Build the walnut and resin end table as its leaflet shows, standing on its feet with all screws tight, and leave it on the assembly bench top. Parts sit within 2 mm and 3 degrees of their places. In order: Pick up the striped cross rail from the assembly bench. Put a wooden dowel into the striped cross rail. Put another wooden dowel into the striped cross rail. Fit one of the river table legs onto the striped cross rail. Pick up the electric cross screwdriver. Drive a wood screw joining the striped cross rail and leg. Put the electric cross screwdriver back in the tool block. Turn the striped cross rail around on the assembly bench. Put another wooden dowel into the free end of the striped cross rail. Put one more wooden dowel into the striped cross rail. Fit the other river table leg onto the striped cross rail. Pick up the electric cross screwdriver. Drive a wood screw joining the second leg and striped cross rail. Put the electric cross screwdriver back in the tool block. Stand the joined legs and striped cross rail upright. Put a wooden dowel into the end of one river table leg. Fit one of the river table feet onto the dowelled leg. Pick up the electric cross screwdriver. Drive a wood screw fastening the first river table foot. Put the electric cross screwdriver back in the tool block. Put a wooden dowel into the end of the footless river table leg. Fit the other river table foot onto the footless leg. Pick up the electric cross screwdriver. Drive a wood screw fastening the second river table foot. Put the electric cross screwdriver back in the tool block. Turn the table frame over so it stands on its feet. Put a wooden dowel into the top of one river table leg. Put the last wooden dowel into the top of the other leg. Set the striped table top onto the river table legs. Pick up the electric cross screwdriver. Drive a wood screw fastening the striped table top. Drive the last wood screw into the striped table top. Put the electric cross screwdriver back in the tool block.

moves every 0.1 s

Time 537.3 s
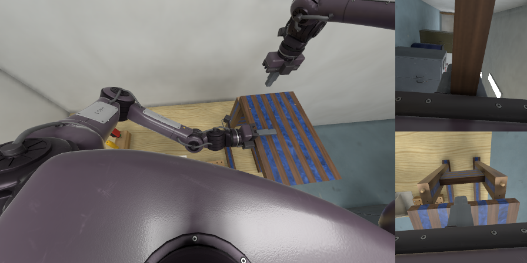C565 R573604353500600500599500512000e590513280 L571612301599500511500400500022e434587314

L498495499
R498499497
hold
hold
L498497506501500497500
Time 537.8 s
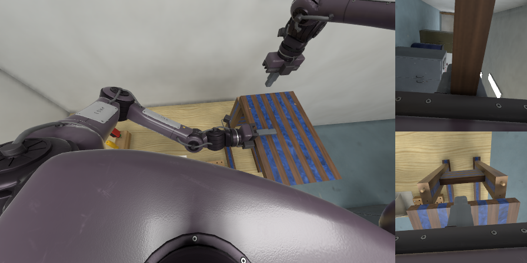C565 R573604353500600500599500512000e590513280 L570612301599500511500400500022e433587314

L498498515
L498499521
L497499522501499497500
L496500522
L497500519502499497500
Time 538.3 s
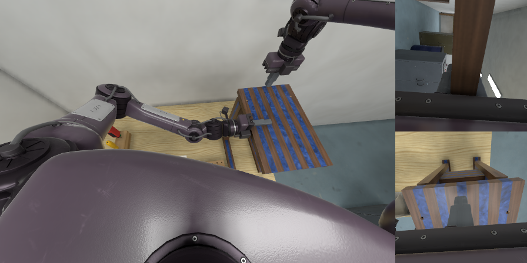C565 R573604352500600500599500512000e590513280 L570613313599499511500400499022e432584315

L498501511
L498502505
L498500501
hold
L499496498500500497500
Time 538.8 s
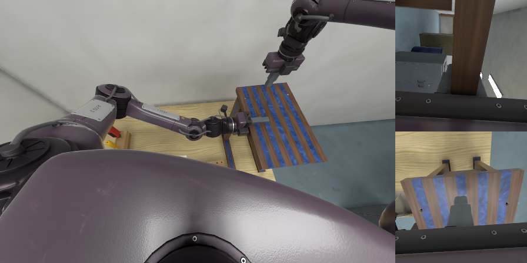C565 R573604352500600500599500512000e590513280 L569615316599499512500400498022e432585315

L499496498e503497503
Le503497503
hold
hold
R500504497
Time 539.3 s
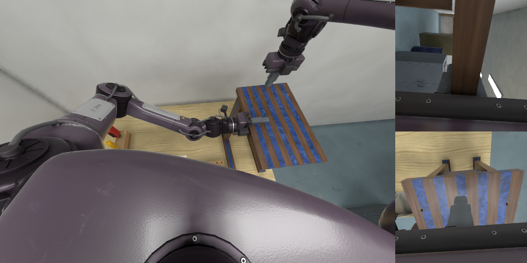C565 R573604352500600500599500512000e590513280 L569615316599499512499400499022e432584315

R500510497 L498495499500500497500
R500514498 L499496499
R499515499 L499497499
R499514498e502515506 L499499499
R499511498e503515505 L498499499
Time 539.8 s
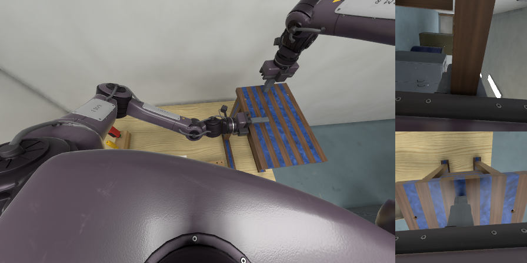C565 R574612352500600500599500512000e592518282 L569616316599499512499400499022e432584315

R499509498 L499500498500500498500
R499507498 L499500498
R498505498
R498504498 L499498499
R499505498 L499498499
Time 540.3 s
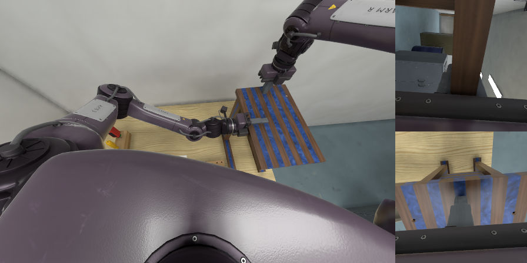C565 R574615353500600500599500512000e593521283 L570618316599500512500400499022e433585315

L499498499
hold
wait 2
R498507498 L499498499
R498509498
R498511498 L499499499
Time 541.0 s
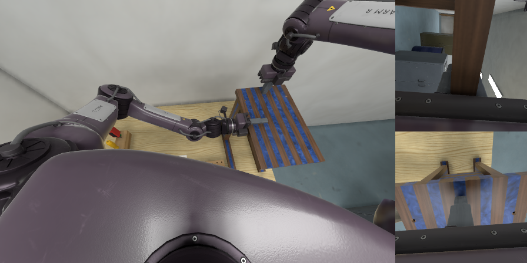C565 R574615353500600501599500511000e593521284 L570618317599500512500400499022e433585316

R498513498 L499499499
R498515498 L499499499
R499517498 L499499499
R499519498 L499499499
R499520498 L499499499
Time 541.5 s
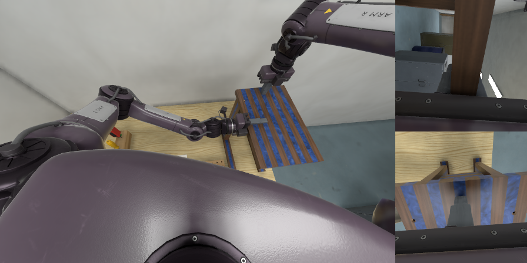C565 R574616354500600501599500511000e593522285 L570619318599500512500400500022e434586316

hold
R499520498 L499498499
hold
L499498499
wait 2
R498515498
R498510498 L499499499500500499524
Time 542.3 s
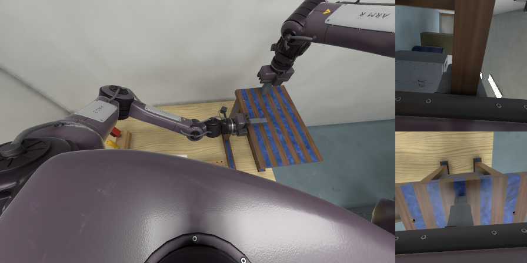C565 R574617354500600500599500511000e592522286 L570619318599500512500400500022e434586316

R498505498
R498500498
R498495498 L497499499
R498490498 L496501498
R499491497 L496501497
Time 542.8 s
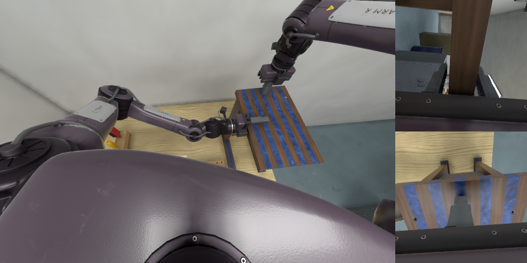C565 R574614353500600500599500512000e593521283 L569619316599499512499400500046e433586314

hold
hold
hold
hold
R499499499
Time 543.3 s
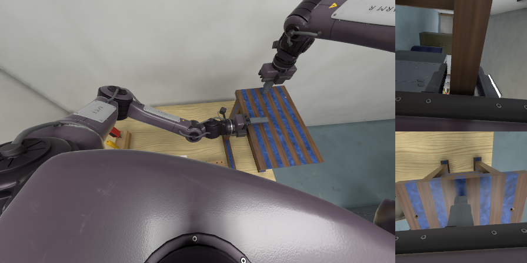C565 R574614353500600500599500512000e593521283 L569619316599499512499400500046e433586315

L499501499
R499499499 L500501499
hold
L499500499
L499500499
hold
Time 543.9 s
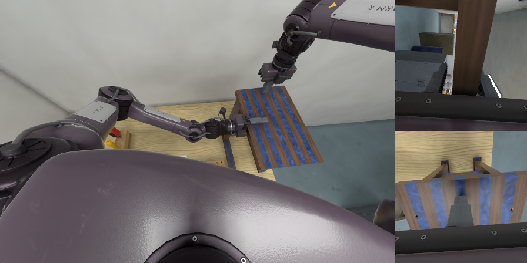C565 R574614353500600500599500512000e593521283 L569620316599499512499400500046e433586314

R499491497 L491499498
R499474493 L472500496
R498464483502503506500e514482481 L456500494
R496469467503508517500e542491460 L448499492
R496476455504511525500 L446499492501501500522
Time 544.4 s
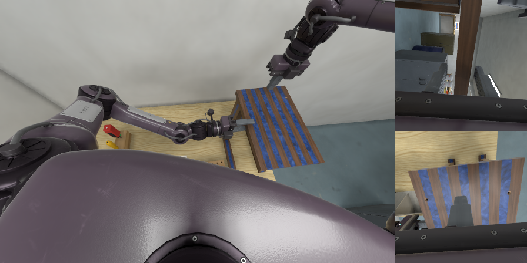C565 R574601345489599503599511506000e603514271 L553620314599499512499400500046e419582311

R499480448504513529500 L445500493501501501500e456478487
R500480446503513530500 L444503496500500503500e456475483
R498480447501512529500 L441508502499500509500e456468479
R496481451499510527500 L438513506498500514500
R495484461499507522500 L437515509498500516500
